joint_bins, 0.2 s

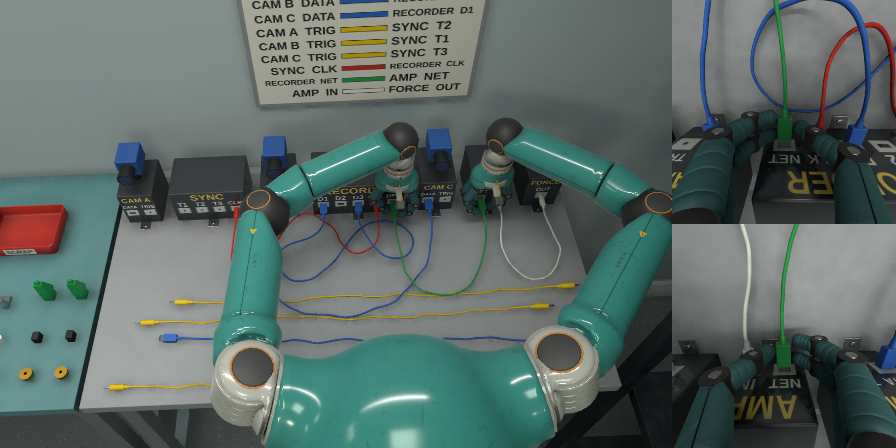R joints 111 71 -77 94 94 -83 -44, 573 -239 826, 5 1 -100, -3 100 1, 18, tips 0 -18 145, 12 17 146, -12 17 146. L joints 115 28 -67 71 82 -94 -26, 573 -40 827, 5 -1 -100, 5 100 -1, 18, tips 0 19 145, 12 -16 146, -12 -16 146. Torso joints 349. Base. Camera -237 87 1913, 58 1 -81, -3 -100 -3

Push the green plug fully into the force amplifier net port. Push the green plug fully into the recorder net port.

126 131 128 136 122 134 132 42 128 128 128 128 129 128 128 129 128 127 131 127 138 123 131 134 43 128 128 128 128 127 128 128 126 128 128 128 128 128
